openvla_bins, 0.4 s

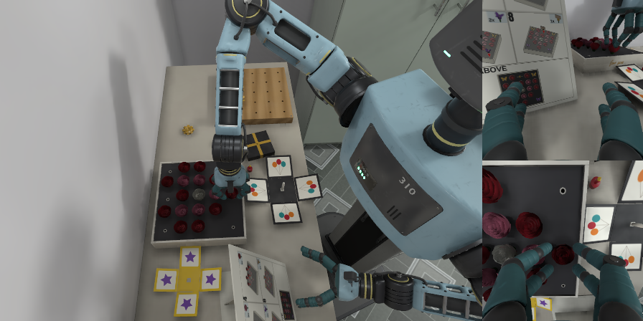R -29 88 873, 1 53 85, 100 -5 2, 29, tips 19 -23 132, 19 22 131, -19 23 131, -19 -22 131. L 166 306 782, -94 -2 33, 20 -83 52, 112, tips 19 66 131, 19 -66 131, -19 -66 131, -19 66 131. Base. Camera 1642, -1 -53 -85

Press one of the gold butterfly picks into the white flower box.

121 75 133 128 128 128 66 128 128 128 128 128 128 128 128 128 128 128 128 128 128 128 128 128 128 255 128 128 128 128 128 128 128 128 128 128 128 128 128 128 128
